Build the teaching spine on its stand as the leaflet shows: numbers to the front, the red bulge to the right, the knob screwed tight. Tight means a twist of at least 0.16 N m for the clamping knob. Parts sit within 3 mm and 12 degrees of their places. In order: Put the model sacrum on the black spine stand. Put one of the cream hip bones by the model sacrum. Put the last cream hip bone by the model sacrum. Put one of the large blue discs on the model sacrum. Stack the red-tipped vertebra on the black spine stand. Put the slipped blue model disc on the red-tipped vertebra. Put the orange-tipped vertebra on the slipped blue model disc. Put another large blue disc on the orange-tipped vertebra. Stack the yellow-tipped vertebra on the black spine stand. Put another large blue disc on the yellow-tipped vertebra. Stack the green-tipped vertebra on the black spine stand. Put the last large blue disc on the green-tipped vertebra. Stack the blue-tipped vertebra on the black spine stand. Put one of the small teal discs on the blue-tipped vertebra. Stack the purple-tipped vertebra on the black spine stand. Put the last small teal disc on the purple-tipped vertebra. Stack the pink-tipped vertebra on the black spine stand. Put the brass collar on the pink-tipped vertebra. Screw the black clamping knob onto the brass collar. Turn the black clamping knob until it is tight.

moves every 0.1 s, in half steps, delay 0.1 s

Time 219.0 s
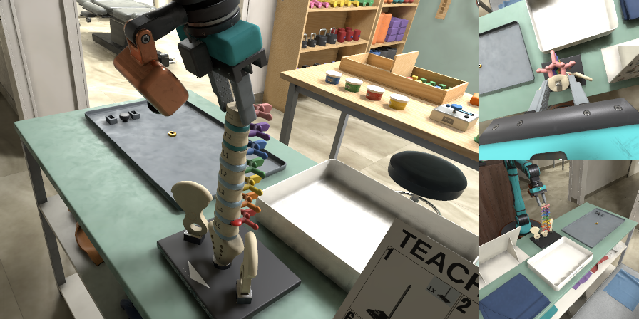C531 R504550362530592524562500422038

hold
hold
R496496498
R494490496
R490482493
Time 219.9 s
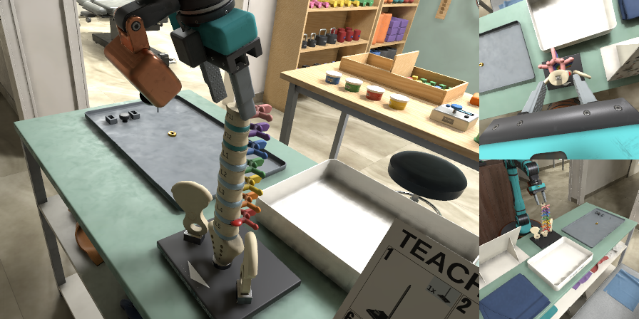C531 R501546360530592524562500422054

R427486549500466500500
R423510583500456500500
R431538615500446500500
R438556632500442502500
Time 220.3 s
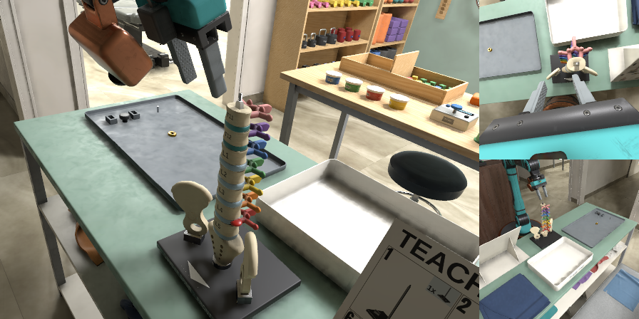C531 R490543366526592529574500433051

R447568642502438502500
R451572645502438502496
R455576645502438500500
R459578645502440500500
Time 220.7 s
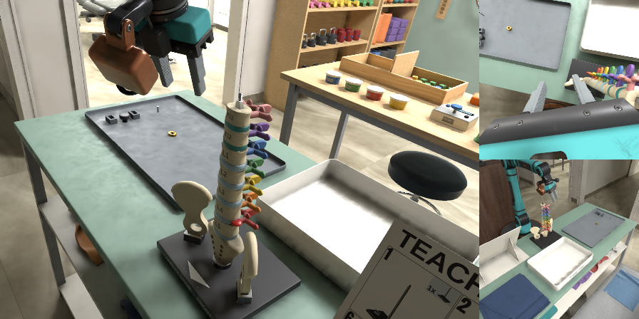C531 R481553389514592536593500463046

R461578643502440502500
R463578643502440502500
R463580641500438502500
R463582641500438500496
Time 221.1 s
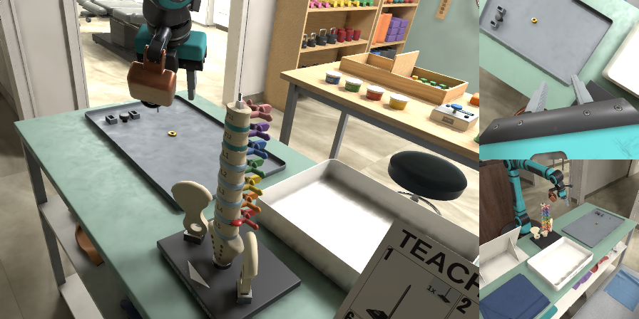C531 R474567414501592538600500497047

R465584641502440500500
R467584638502440500500
R469586638502440502500
R471586636502440502497
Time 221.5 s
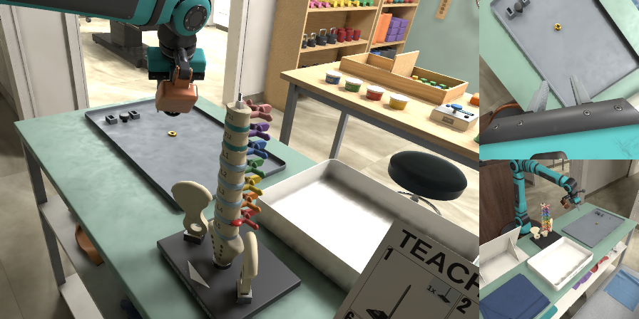C531 R468581438487592536594500533043

R471588636502442502500
R473590632502442500500
R472592628502444500500
R476594618500446500500
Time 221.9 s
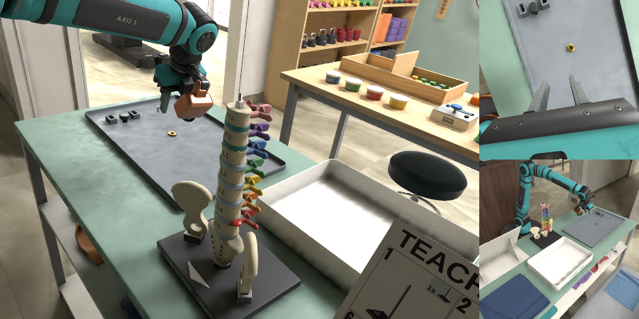C531 R464594458477592530580500560040

R478588600500456502500
R483580579502464502500
R489558551502478502500
R494538526502486500500
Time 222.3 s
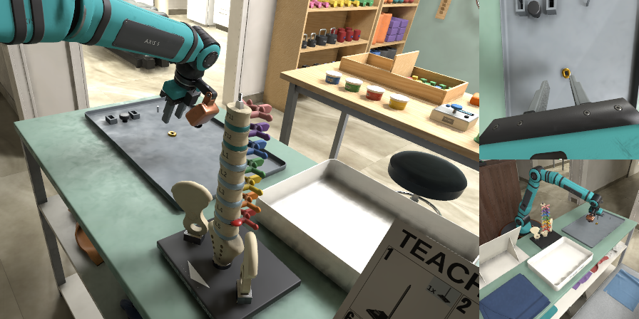C531 R460612480468592521556501583040

R499518510
hold
hold
hold
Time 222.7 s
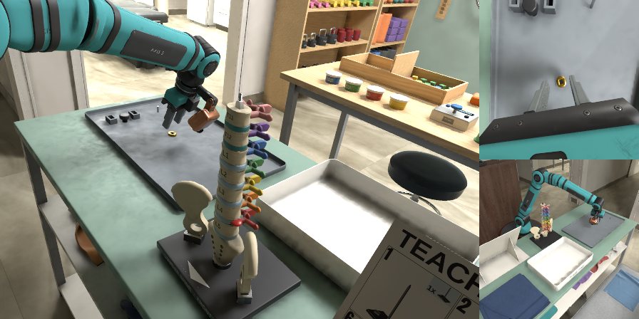C531 R459617484466592519551500586040

hold
hold
hold
R502496496
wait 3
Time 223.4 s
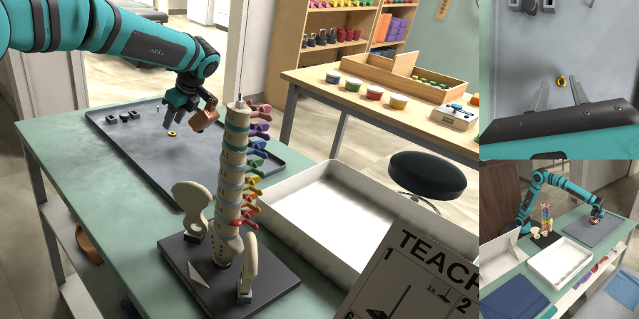C531 R459618484467592520551500586040

hold
R500504498
R502514498500498500500
R502526498
R502534498500496500500
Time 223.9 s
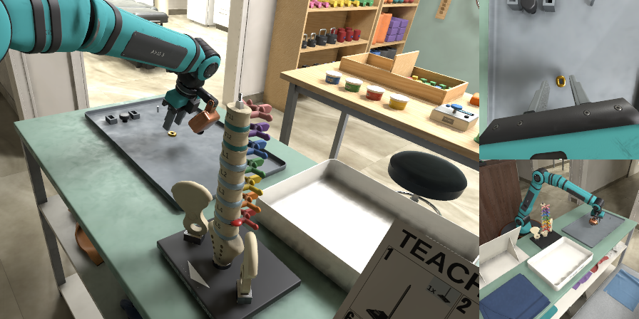C531 R459619483466592519551500586040

R500530498
R500522498
R500510498
hold
